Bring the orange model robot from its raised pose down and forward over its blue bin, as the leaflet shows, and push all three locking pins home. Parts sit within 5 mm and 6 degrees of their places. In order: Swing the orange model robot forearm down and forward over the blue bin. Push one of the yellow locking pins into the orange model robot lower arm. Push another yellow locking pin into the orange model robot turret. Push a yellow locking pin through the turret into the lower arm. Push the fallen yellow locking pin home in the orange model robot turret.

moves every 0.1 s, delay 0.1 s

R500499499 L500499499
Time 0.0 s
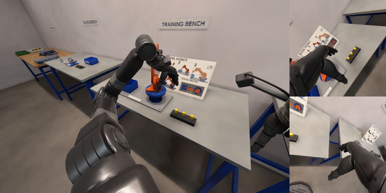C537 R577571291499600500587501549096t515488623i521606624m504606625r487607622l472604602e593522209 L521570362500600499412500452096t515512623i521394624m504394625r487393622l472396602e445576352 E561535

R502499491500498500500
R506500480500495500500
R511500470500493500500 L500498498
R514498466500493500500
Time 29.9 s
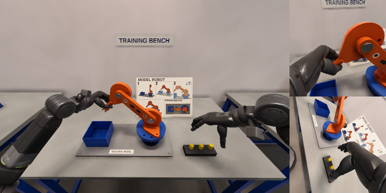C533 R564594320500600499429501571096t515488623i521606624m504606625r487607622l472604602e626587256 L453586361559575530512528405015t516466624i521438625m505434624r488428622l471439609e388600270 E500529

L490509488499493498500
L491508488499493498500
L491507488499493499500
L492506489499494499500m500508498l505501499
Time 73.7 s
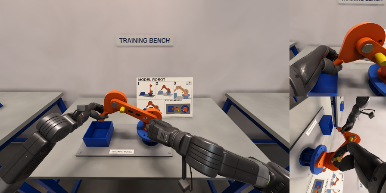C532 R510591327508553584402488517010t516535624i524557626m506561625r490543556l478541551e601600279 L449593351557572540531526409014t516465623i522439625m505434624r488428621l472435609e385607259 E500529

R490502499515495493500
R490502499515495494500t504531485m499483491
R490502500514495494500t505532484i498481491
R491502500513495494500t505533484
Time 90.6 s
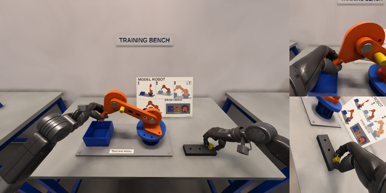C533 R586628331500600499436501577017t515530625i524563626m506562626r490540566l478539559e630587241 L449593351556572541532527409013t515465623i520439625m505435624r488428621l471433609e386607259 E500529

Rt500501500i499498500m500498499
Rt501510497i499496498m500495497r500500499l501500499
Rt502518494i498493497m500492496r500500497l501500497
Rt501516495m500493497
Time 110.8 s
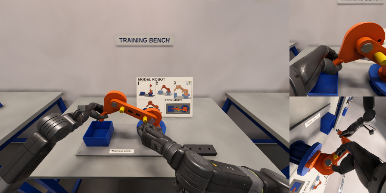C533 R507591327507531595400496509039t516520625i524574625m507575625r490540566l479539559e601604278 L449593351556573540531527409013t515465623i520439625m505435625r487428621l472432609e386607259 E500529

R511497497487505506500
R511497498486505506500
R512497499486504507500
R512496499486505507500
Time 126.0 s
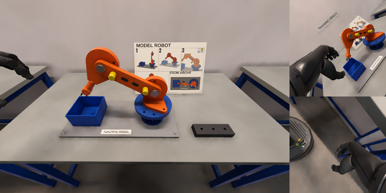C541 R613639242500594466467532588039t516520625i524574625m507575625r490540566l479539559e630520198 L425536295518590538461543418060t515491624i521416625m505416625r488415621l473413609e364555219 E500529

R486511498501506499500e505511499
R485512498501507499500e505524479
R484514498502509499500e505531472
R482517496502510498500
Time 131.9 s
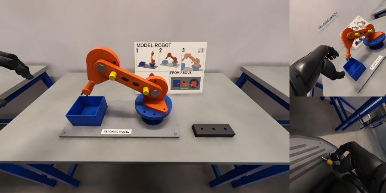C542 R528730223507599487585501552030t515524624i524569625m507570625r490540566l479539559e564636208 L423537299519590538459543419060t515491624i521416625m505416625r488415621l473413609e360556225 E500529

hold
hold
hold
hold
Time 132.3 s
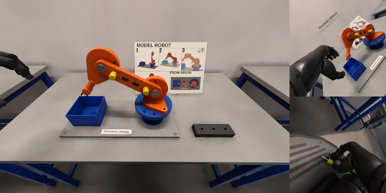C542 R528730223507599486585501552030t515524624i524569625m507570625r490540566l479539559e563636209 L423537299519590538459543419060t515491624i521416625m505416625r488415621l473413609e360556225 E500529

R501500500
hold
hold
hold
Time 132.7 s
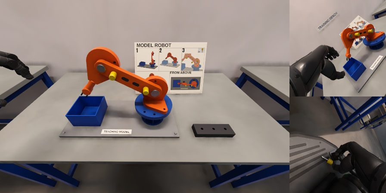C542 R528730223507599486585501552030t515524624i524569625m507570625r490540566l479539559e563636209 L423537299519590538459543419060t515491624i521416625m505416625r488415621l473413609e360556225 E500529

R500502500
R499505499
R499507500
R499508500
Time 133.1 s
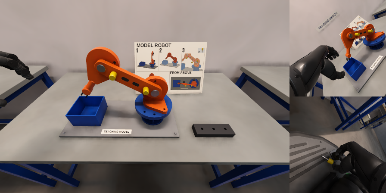C542 R528732223507599486585501552030t515524624i524569625m507570625r490540566l479539559e562636209 L423537299519590538459543419060t515491624i521416625m505416625r488415621l473413609e360556225 E500529

R499508501
R499507501
R500507501
R500507500
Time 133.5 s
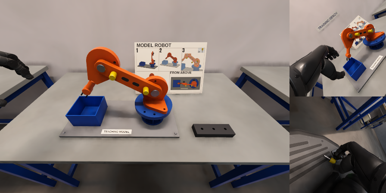C542 R527735223507599486585501552030t515524624i524569625m507570625r490540566l479539559e559636209 L423537299519590538459543419060t515491624i521416625m505416625r488415621l473413609e360556225 E500529

R500507500
R500506501
R500505501
R500504500
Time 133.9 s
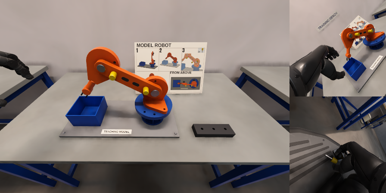C542 R527738223507599486585501552030t515524624i524569625m507570625r490540566l479539559e557636209 L423537299519590538459543419060t515491624i521416625m505416625r488415621l473413609e360556225 E500529

R500504500
R501504500
R500503500
R500503500
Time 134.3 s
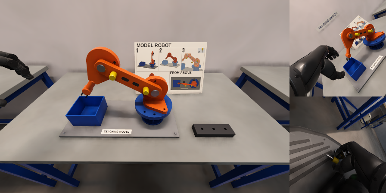C542 R527740223507599486585501552030t515524624i524569625m507570625r490540566l479539559e555637210 L423537299519590538459543419060t515491624i521416625m505416625r488415621l473413609e360556225 E500529

hold
R501501500
hold
hold
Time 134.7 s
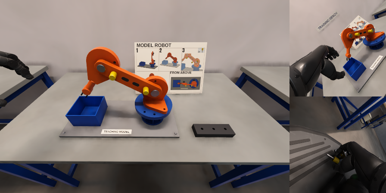C542 R527740223507599486585501552030t515524624i524569625m507570625r490540566l479539559e554637210 L423537299519590538459543419060t515491624i521416625m505416625r488415621l473413609e360556225 E500529

hold
hold
hold
hold
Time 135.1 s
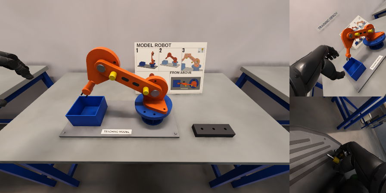C542 R527740223507599486585501552030t515524624i524569625m507570625r490540566l479539559e555637210 L423537299519590538459543419060t515491624i521416625m505416625r488415621l473413609e360556225 E500529

R500500500
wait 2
Rt500505500i500496500m500496500
hold
Rt500505500i500496500m500496500
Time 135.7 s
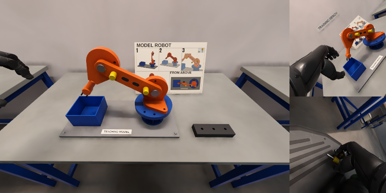C542 R527740223507599486585501552026t515527624i524567625m507568625r490540566l479539559e554637210 L423537299519590538459543419060t515491624i521416625m505416625r488415621l473413609e360556225 E500529

Rt500504500i500496500m500496500
Rt500500499i500501500m499500500
Rt501507498i499497499m499497499r500500499l500500499
Rt501515496i499493498m499494498r500500497l500500497
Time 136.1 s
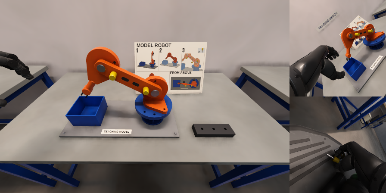C542 R527740223507599486585501552020t515530624i524565625m506565625r490540566l479539559e554637210 L423537299519590538459543419060t515491624i521416625m505416625r488415621l473413609e360556225 E500529

Rt502522493i499489497m500490496l501500497
Rt502524490i498487496m500488495r500500497
Rt502521492m500489496r500500497l501501498
Rt502518493i498489497m499490496l500500498
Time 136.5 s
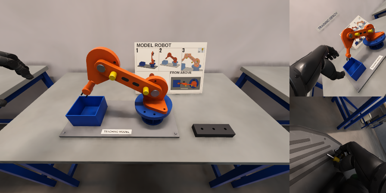C542 R527740223507599486585501552014t515535623i523563625m506563624r491540563l479540556e554637210 L423537299519590538459543419060t515491624i521416625m505416625r488415621l473413609e360556225 E500529

Rt502516494i499490497m499491497r500500497l500500498
Rt502514495i500492497m500493497l500500498
Rt501512496i500493498m500494498r499500497l500501498
R501498500t501511497i499494498m500495498l500501498
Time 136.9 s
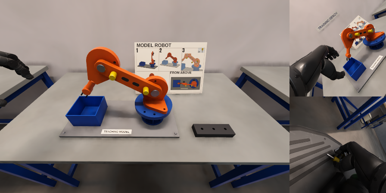C542 R527740223507599486585501552014t515534624i524563625m506563625r491540559l479540554e554637210 L423537299519590538459543419060t515491624i521416625m505416625r488415621l473413609e360556225 E500529

R501497500t501510497r500501498l500501498e503500504
R500495500i499495499
R499494502t501510497m500496498r500501499l500501499
R497492502r499501499
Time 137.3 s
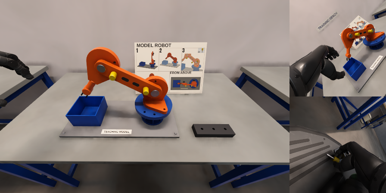C542 R527739223507599487585501552015t515533624i523563625m506563625r490541557l478541552e556637211 L423537299519590538459543419060t515491624i521416625m505416625r488415621l473413609e360556225 E500529

R496492502t501509497
R493491502m500496499r500501499
R492491503r500502499
R491492504
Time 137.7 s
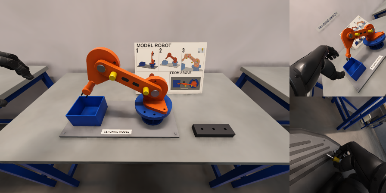C542 R525736224507599486585501552015t515533624i523563625m506563625r490542556l478542551e557637211 L423537299519591538459543419060t515491624i521416625m505416625r488415621l473413609e360556225 E500529

R490493504
R493495503
R496497502
hold
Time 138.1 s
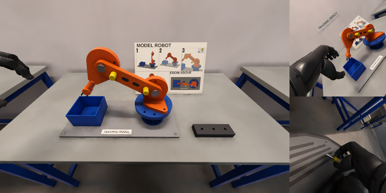C542 R522734225507599486585501552015t515533624i524563625m506563625r490543556l478542551e555637211 L423537299519590538459543419060t515491624i521416625m505416625r488415621l473413609e360556225 E500529

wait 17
Rm500495498
hold
hold
hold
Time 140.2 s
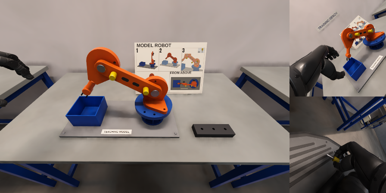C542 R522734225507599486585501552015t515533624i524563625m506563625r490543556l478542551e555637211 L423537299519590538459543419060t515491624i521416625m505416625r488415621l473413609e360556225 E500529

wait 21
R500499501
R501496501 L501500501
R501492502e500493500 Le500501498
R501489501e498487500 Le501499496
R500486501e496483499 L501500500e501498495
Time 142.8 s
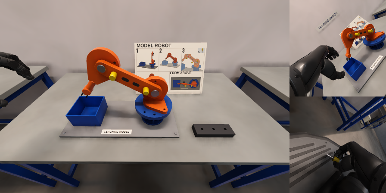C542 R522732226507599487585501552015t515533624i524563625m506563625r490543556l478542551e556634211 L423537299519590538459543419060t515491624i521416625m505416625r488415621l473413609e360556224 E500529

R500484500e497482498 Le501499494
R500481501e497479497 L501501501e502498494
R500479501e497476497 Le502497493
R500478500500499500500e497475497 Le503497492
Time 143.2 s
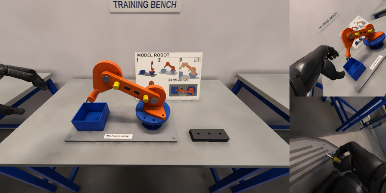C538 R525734234507599487584501554015t515533624i524563625m506563625r490543556l478542551e558635219 L424546305518591538461543418060t515491624i521416625m505416625r488415621l473413609e364563226 E500529

R501477500e498475497 Le504497492
R501477499500500500500e497475497 Le504497492
R501477499e497475497 Le505497492
R500479499e497477497 L501499501e505497492
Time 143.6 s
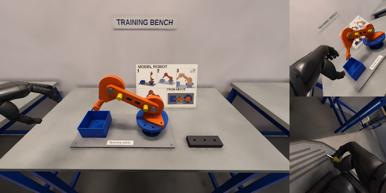C536 R523738241507599487584501554015t515533624i524563625m506563625r490543556l478542551e556638224 L423559312519590538460543419060t515491624i521416625m505416625r488415621l473413609e364574230 E500529

R500481500e497479497 Le505497492
R500483500e498482498 Le504498493
R500485500e498484499 Le504498494
R500488499e499488499 Le503499496
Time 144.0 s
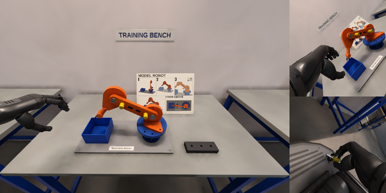C533 R528738247507599487584501554015t515533624i524563625m506563625r490543556l478542551e560638230 L428566319519590538460543419060t515491624i521416625m505416625r488415621l473413609e370580234 E500529

R500492499499500500500e499492499 L502498501
R501496499e500496499
hold
L501499501
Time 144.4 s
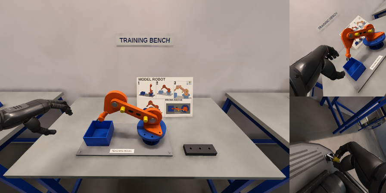C532 R523739245507599486584501554015t515533624i524563625m506563625r490543556l478542551e554640228 L423570318519590538460543419060t515491624i521416625m505416625r488415621l473413609e365584232 E500529

hold
R500499501
hold
R502496502500498501500
R510485503500494502500
R518475505500490502500
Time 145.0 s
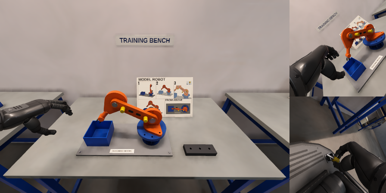C532 R523738246507599486583502555015t515533624i524563625m506563625r490543556l478542551e558640228 L423571317519590538460543419060t515491624i521416625m505416625r488415621l473413609e366584232 E500529

R523469506499487503500
R524468507499486503500
R524468506499486503500
R524468506500486504500e548484509
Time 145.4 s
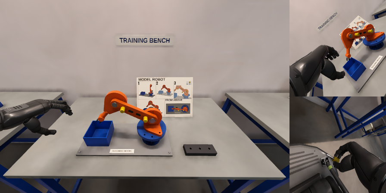C532 R532727248506599486573505569015t515533624i524563625m506563625r490543556l478542551e578637229 L423570318519590538460543419060t515491624i521416625m505416625r488415621l473413609e365584232 E500529

R524467506500485504500
R524465507499485504500
R523464508499485503500
R524463510499485503500
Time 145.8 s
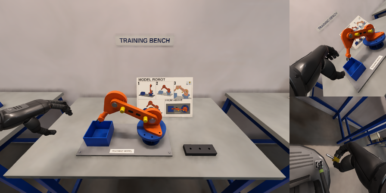C532 R541714250503599487557509581015t515533624i524563625m506563625r490543556l478542551e597628232 L423571318519590538460543419060t515491624i521416625m505416625r488415621l473413609e365584232 E500529

R525463509499484504500e544468512
R526462510499484504500e545462512
R528462509499483504500e544457509
R529461509500483504500e543451505
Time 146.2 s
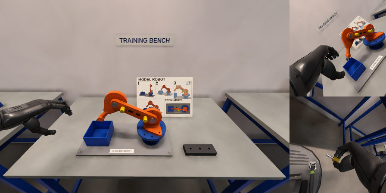C532 R550699254501599486538513592015t515533624i524563625m506563625r490543556l478542551e614614236 L423570318519590538460543419060t515491624i521416625m505416625r488415621l473413609e365584232 E500529

R531461508500483504500
R532461509500483504500
R535463510500483503500
R538463510500483503500
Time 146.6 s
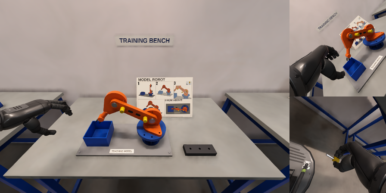C532 R562683257500599486514514598015t515533624i524563625m506563625r490543556l478542551e629591235 L423571318519590538460543419060t515491624i521416625m505416625r488415621l473413609e365585232 E500529

R541463509501483502500
R542462508501483502500
R542462508501483502500
R540463509501482503500
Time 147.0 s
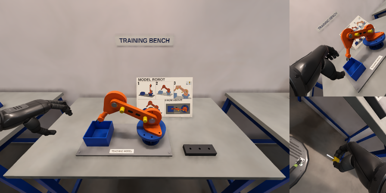C533 R579669260501599487490513599015t515533624i524563625m506563625r490543556l478542551e637560228 L423571317518590538460543419060t515491624i521416625m505416625r488415621l473413609e366585231 E500529

R541462509501482503500t502510497m499495498
R542462507501482502500
R543461507501483502500
R543462507501483503500
